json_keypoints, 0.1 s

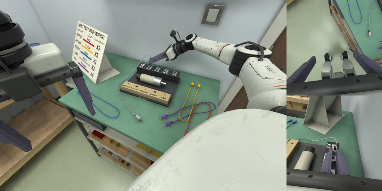R 645 -556 109, 74 35 -57, 42 -91 0, 13. L 373 -10 245, 0 0 -100, 0 -100 0, 128. Base. Head -40 44. Camera 133 -53 489, 55 -47 -69, -65 -76 0
{"right": {"points": [556.0, -597.5, 178.0, 638.1, -541.1, 109.1, 651.9, -571.0, 109.0]}, "left": {"points": [372.8, -10.1, 365.0, 372.8, -84.1, 245.0, 372.8, 63.9, 245.0]}, "base": [0.0, 0.0, 0.000], "head": [-0.702, 0.766]}

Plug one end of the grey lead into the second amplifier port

{"right": {"points": [554.8, -597.9, 173.4, 640.1, -547.8, 104.7, 648.5, -565.9, 104.8]}}
